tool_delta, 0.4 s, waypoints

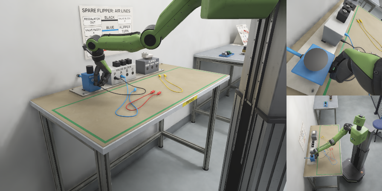R -246 341 1031, -35 91 -24, 65 41 64, 6, tips 15 34 124, 25 57 126, 7 54 125, -10 41 58. Base. Camera 1245, 0 37 93, 100 1 0

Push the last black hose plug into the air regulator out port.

R511496500501500500494t503528488i496483493m498487493r500501498 B500500500
